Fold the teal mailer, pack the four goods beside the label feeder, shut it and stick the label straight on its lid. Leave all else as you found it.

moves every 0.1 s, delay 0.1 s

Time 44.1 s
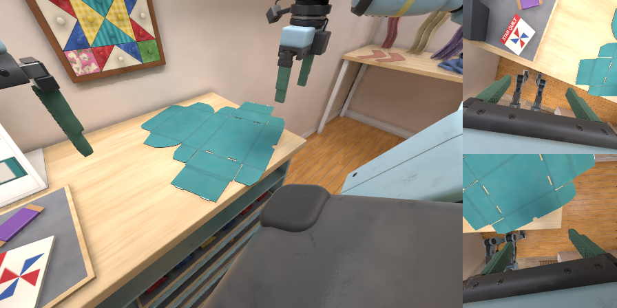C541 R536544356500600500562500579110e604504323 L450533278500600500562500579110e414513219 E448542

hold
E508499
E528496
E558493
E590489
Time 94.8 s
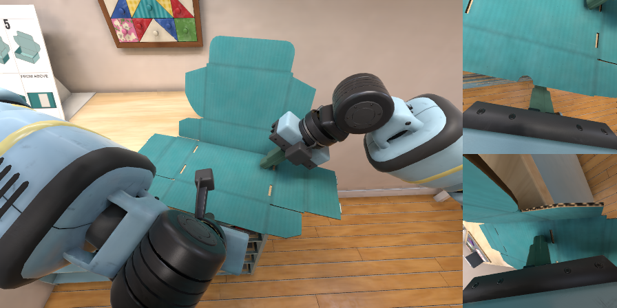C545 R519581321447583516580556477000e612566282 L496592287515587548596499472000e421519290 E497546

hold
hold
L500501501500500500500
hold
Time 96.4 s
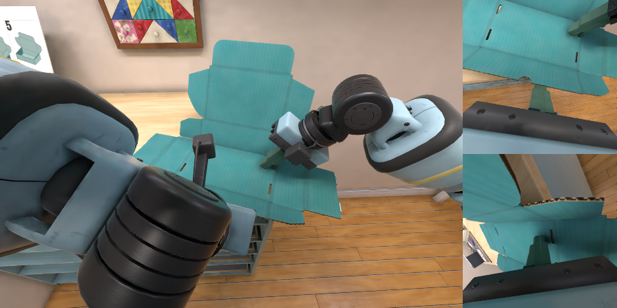C545 R519581322446583517579556477000e613566282 L497577290514586549596500472000e419510286 E497546

L505490515e498494497
L505491516
L505493516
L505495517
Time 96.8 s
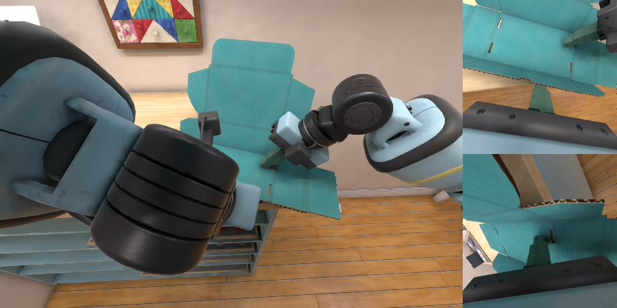C545 R519581322447583517579556477000e612566282 L499572295514586549596500472000e418508285 E497546

L506497518
L506499518
R501510499 L505502517
L504504516
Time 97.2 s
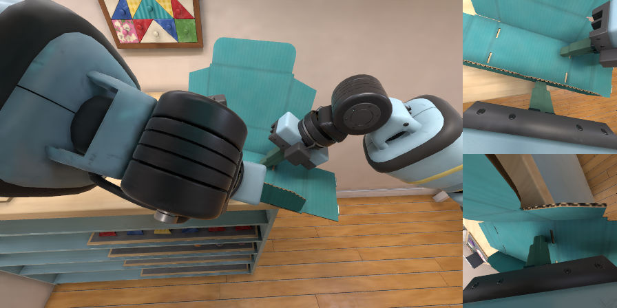C545 R519581322447583517579556477000e612566282 L501571301514586549596500472000e419509285 E497546

L504506515
L504507514
L504507513
L503507512
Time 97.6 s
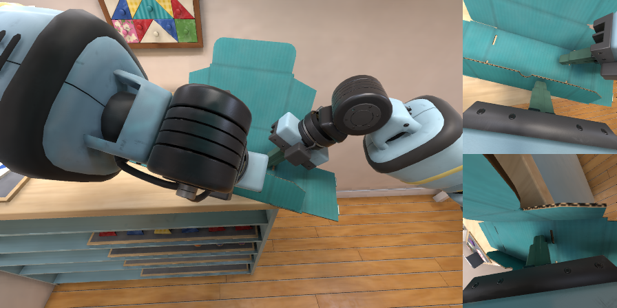C545 R519581322446583517579556477000e613566282 L503572307514586549596500472000e420511286 E497546

L502506510
hold
hold
hold
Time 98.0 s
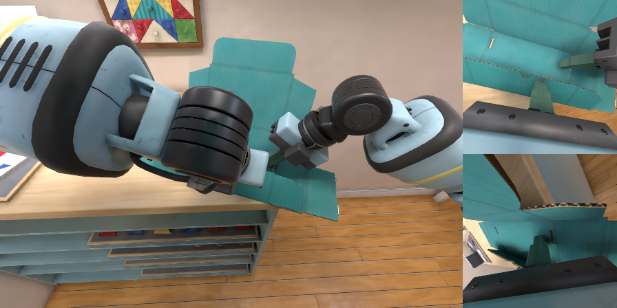C545 R519581322446583517579556477000e613566282 L504574310514586549596500472000e420512287 E497546

hold
hold
hold
hold
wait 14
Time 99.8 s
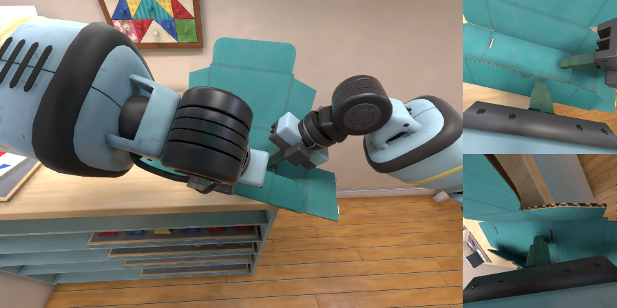C545 R519581322446583517579556477000e613566282 L504574310514586549596500472000e420512287 E497546

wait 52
L500501504500501500500
L498500505500503500500
L498500506501503500500
L499502507501502500500
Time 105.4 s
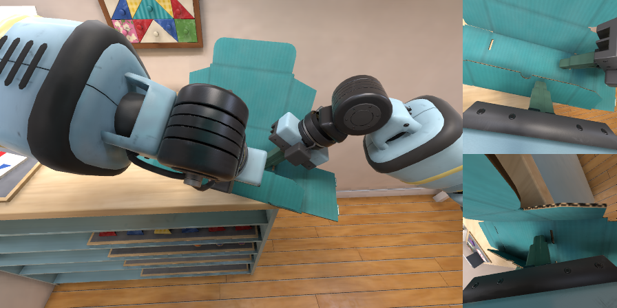C545 R519581322446583517579556477000e613566282 L503574310516586549595500469000e419513287 E497546

L501504508
L502504509
L500500500
R500510499 L499500498
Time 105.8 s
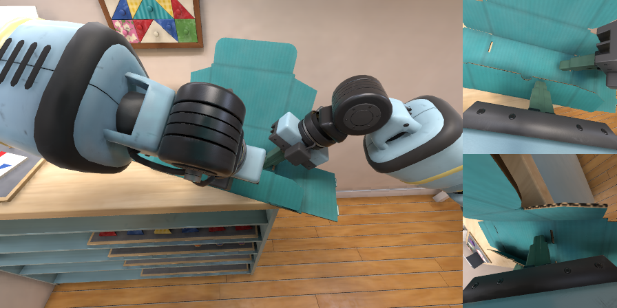C545 R519581322446583517579556477000e613566282 L503574312516586549595500468000e419513287 E497546

hold
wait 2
L500503501499500500500
L498500496
L494496489
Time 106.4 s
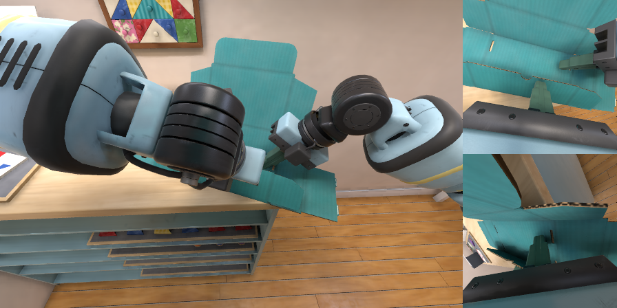C545 R519581322446583517579556477000e612566282 L503573311517585550595500468000e418513287 E497546

L491493484499500500500
L489494483
L487498484
L484501486
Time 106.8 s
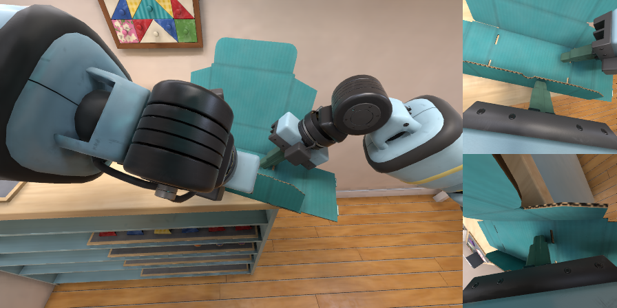C545 R519581322446583517579556477000e612566282 L500571304517586549595500468000e415511285 E497546

L479504488
L472507490
L468506495499502501500e466504486
L468500501499507501500
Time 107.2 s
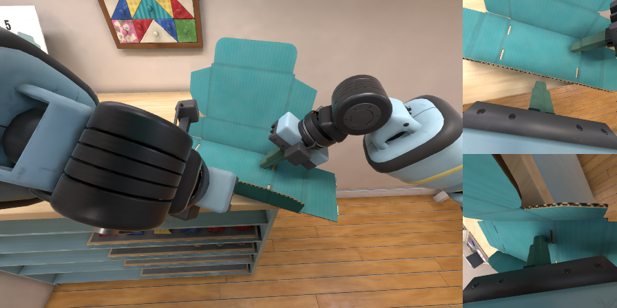C545 R519581322446583517579556477000e612566282 L490572299517586549595500468000e406512282 E497546

L469496504500510500500
L468497505500511500500
L475498505500509500500
L488499503
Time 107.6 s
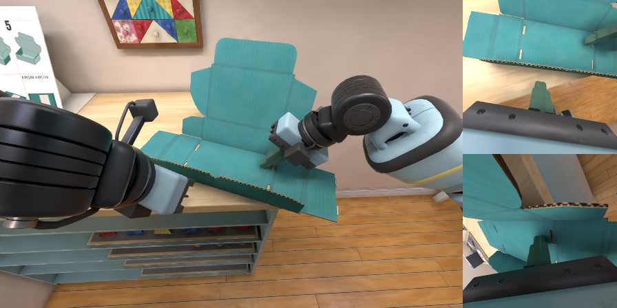C545 R519582322447583517579556477000e613566282 L477572299523586546590500456000e388516272 E497546

hold
hold
hold
hold
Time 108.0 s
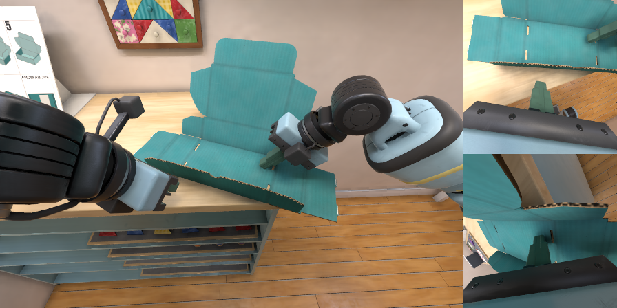C545 R519582322447583517579556477000e612566282 L474571300524586545588500453000e384517269 E497546

hold
L500501502
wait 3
L500500501
R500512499
R500513499
hold
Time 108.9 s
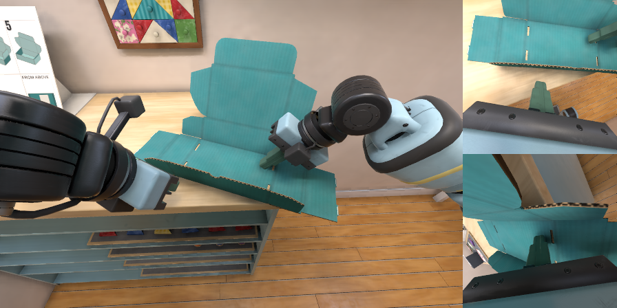C545 R519582322446583517579556477000e612566282 L473571300524586545588500453000e384517269 E497546

R500513499
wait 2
L495501503496498496500
R500514499 L489502505492496491500
L486502506490494489500
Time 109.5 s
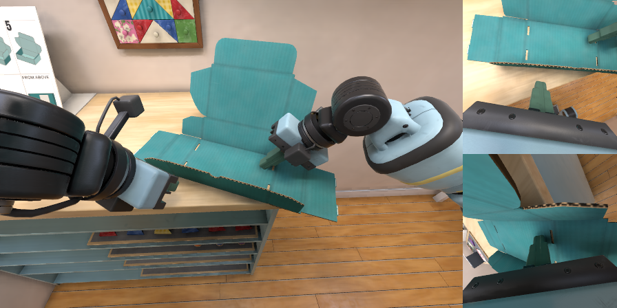C545 R519582322446582517579557477000e612567282 L473571301525586544589497454000e382518268 E497546

L487502506490494489500
L488502506490494489500e483510482
L487502506490494489500
L487501506491494490500
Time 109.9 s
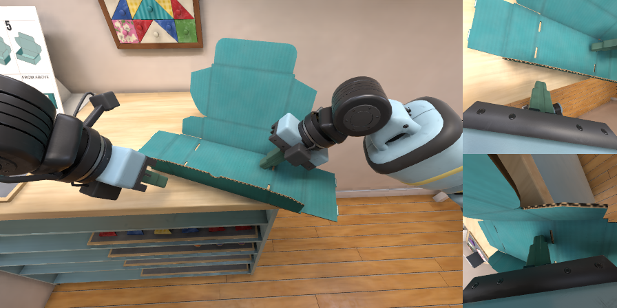C545 R519582322446582517579557477000e613567282 L467572303536587534590476464000e374524260 E497546

L487502506490494490500
L490503506489495490500
L493503506488496491500
L495503506487497491500
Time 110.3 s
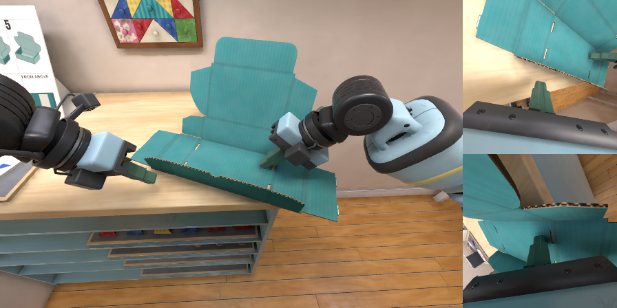C545 R519581322446582517579557477000e613567282 L462572305547585524588458477000e368529254 E497546

L495503506487497491500
L495504506487497492500
L495503506487497492500
L495503506487497491500
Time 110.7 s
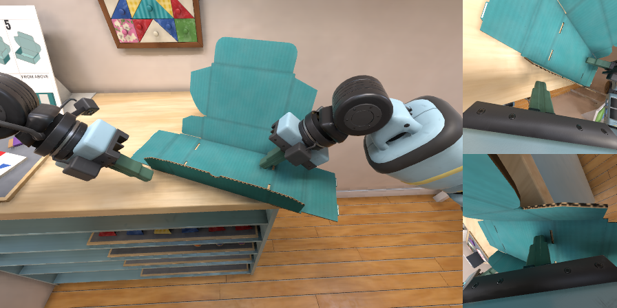C545 R519581322446582517579557477000e613567282 L459573307557581511582443490000e367533253 E497546

L494503506486497491500
L494503506486497491500e500505501
L496503507488497492500
L499503511493498495500
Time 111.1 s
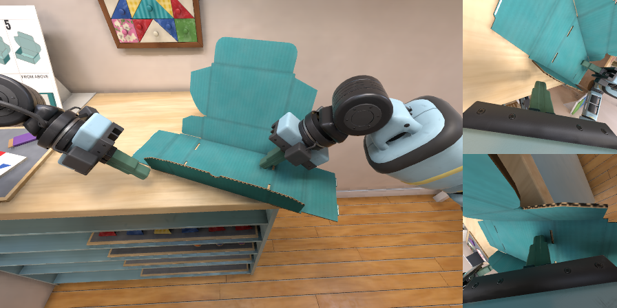C545 R519581322446582517579557477000e613566282 L457574309568574498573432506000e367536254 E497546

L503503515
L506502518
L508501518
L509500518
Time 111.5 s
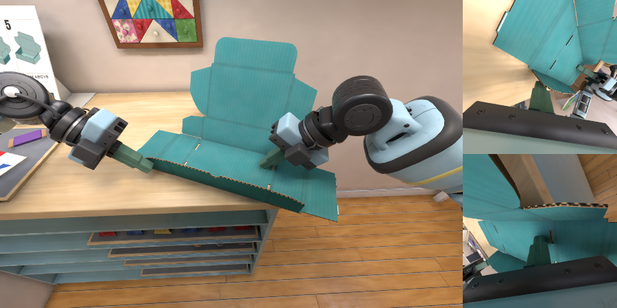C545 R519581322446582517579557477000e613567282 L458575314571570495570430512000e370537258 E497546

L511500517
L513500514
L515500513
L516499514
